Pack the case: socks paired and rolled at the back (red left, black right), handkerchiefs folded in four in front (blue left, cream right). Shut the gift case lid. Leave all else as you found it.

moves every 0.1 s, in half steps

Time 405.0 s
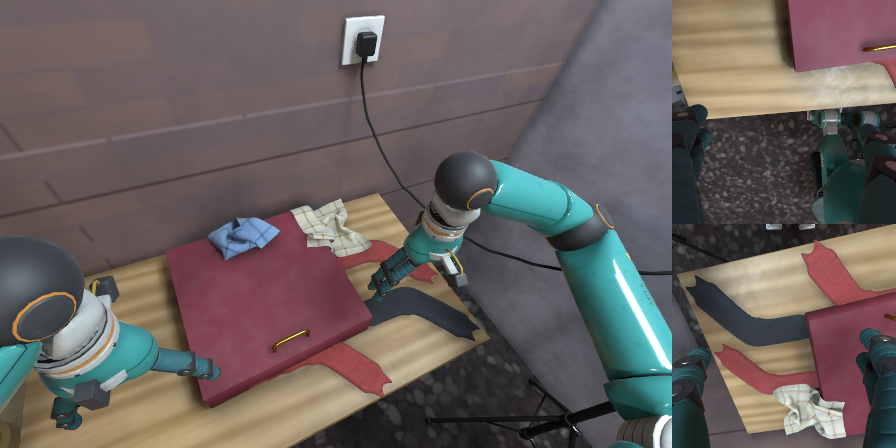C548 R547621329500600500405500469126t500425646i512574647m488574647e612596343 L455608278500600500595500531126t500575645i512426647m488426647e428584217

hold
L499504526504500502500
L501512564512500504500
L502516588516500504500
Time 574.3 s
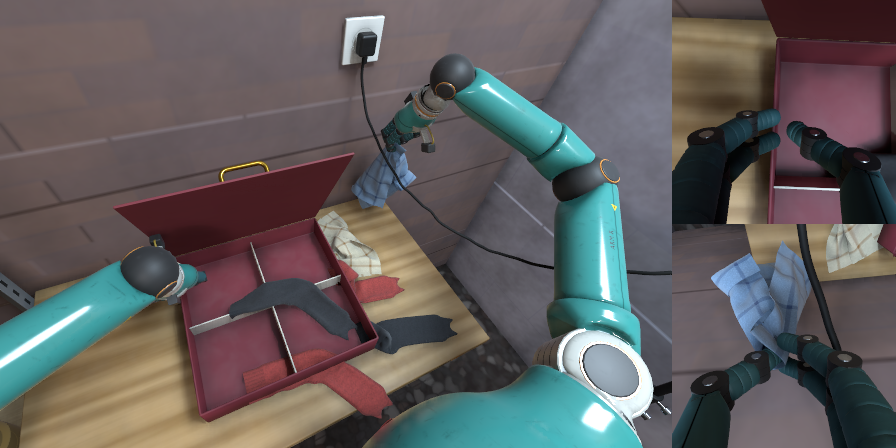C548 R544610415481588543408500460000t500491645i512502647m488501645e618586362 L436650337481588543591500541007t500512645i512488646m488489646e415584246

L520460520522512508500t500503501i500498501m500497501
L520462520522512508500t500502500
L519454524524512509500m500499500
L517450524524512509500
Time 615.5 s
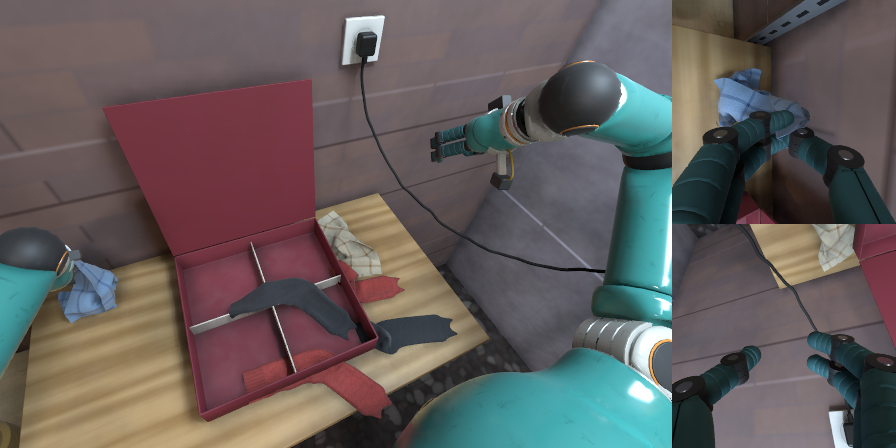C548 R561582372486577563402497482040t500471646i512528646m488528646e635565359 L388633333452577542469440574000t500502646i512500643m488499647e430588235

L528550503494502492500
L528550503494504492500
L528548503494504494500
L528548503494502494500
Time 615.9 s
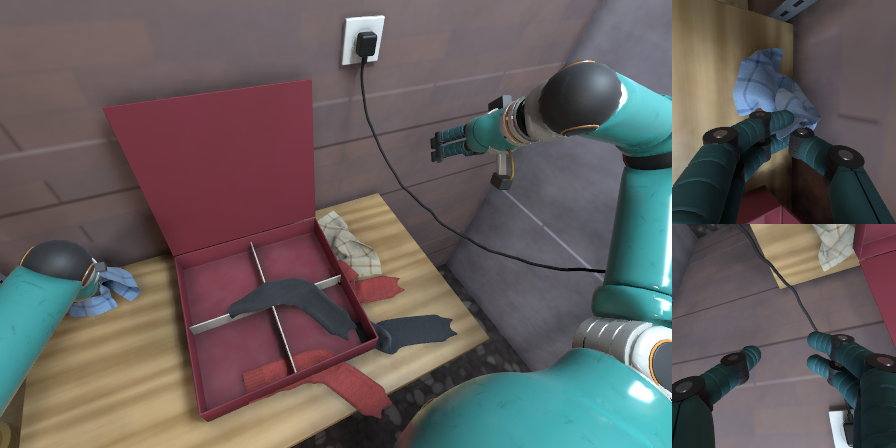C548 R561582372485577563402496482040t500471646i512528646m488528646e635565359 L394644334457581540467445577000t500502646i512500644m488499647e430590237

L528548503496502492500
L528550503494502492500
L528550503494502492500
L526540503494504494500
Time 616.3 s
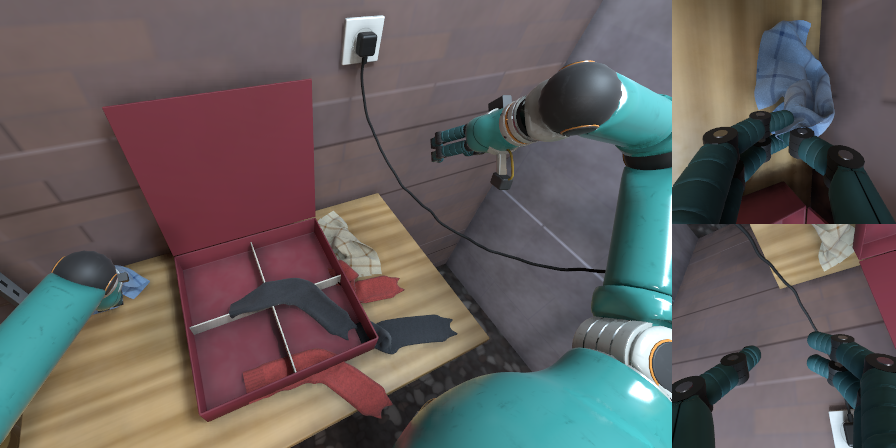C548 R561582372485577563402496482040t500471646i512528646m488528646e635565359 L400655334462585537465450579000t500502646i512500644m488499647e429592239

L524532497496504494500
L526526495496502494500
L526526495496502494500
L526528497496504494500e500500508
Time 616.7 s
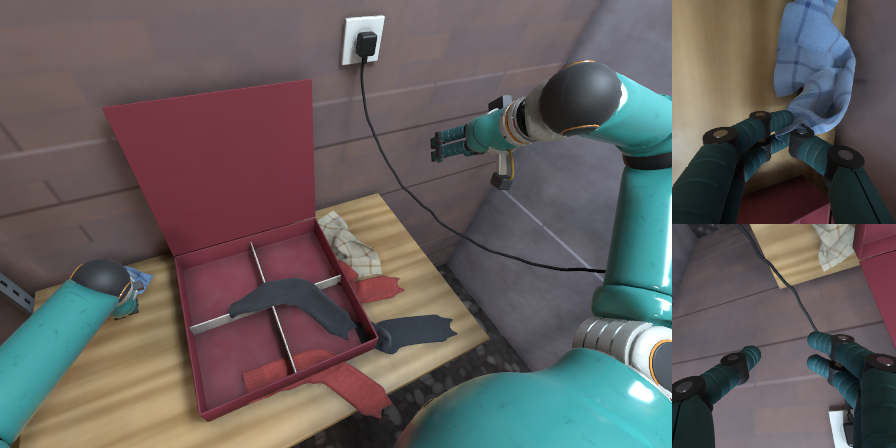C548 R561582372485577563402496482040t500471646i512528646m488528646e635565359 L406661333467587535465454581000t500502646i512500644m488498647e429593240

L524528497496504494500e500500508
L524526497496502494500e500502508
L522528494494502494500
L514516498
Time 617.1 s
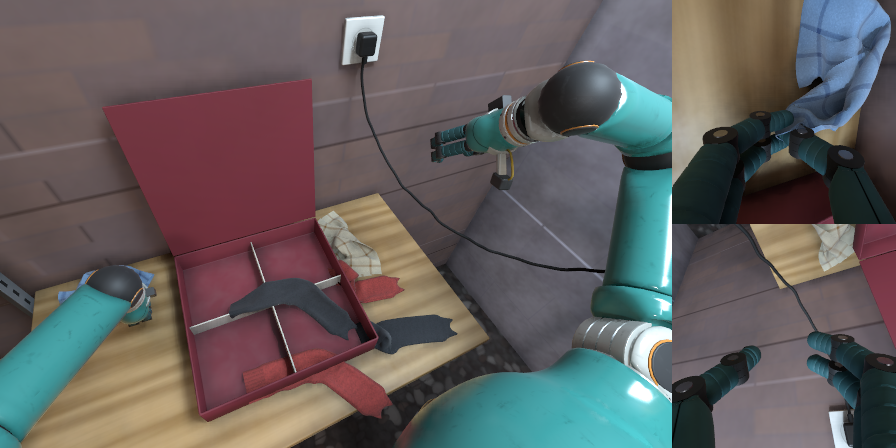C548 R561582372486577563402497482040t500471646i512528646m488528646e635566359 L411666333470590533465457583000t500502646i512500644m488499647e429593241

hold
hold
hold
hold
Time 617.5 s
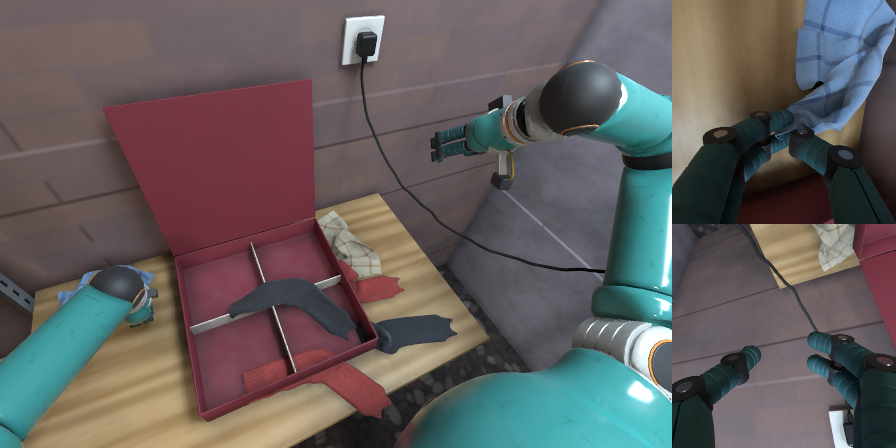C548 R561582372485577563402496482040t500471646i512528646m488528646e635565359 L411667332471590533465458584000t500502646i512500644m488499647e429593242

hold
hold
hold
hold
